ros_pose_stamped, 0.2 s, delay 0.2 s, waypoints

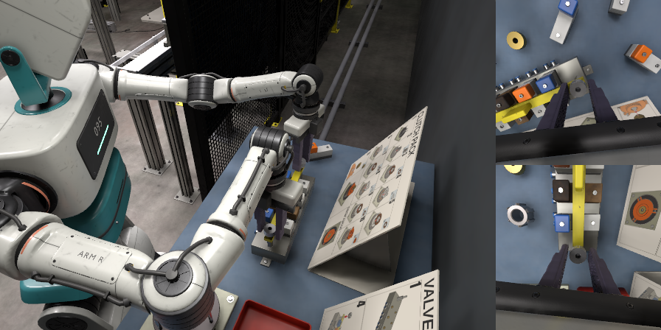R 493 -112 952, 1 0 -100, 81 -58 1, 37. L 613 112 954, 0 0 -100, 68 73 0, 37. Base. Camera 422 -597 1606, 4 74 -67, 99 -9 -4
right_pose: {position: {x: 0.4926, y: -0.1123, z: 0.9521}, orientation: {x: 0.890, y: 0.456, z: 0.003, w: 0.002}}
right_gripper: {position: 0.0374}
left_pose: {position: {x: 0.6131, y: 0.1124, z: 0.9536}, orientation: {x: 0.368, y: 0.930, z: 0.000, w: 0.000}}
left_gripper: {position: 0.0365}
base: {forward: 0.0000, left: 0.0000, turn_left: 0.000}

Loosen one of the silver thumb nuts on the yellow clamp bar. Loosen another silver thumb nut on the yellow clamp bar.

right_pose: {position: {x: 0.4925, y: -0.1123, z: 0.9530}, orientation: {x: 0.934, y: 0.357, z: -0.002, w: 0.000}}
left_pose: {position: {x: 0.6126, y: 0.1123, z: 0.9531}, orientation: {x: 0.467, y: 0.884, z: 0.000, w: 0.002}}
left_gripper: {position: 0.0366}
base: {forward: -0.0006, left: 0.0000, turn_left: 0.000}
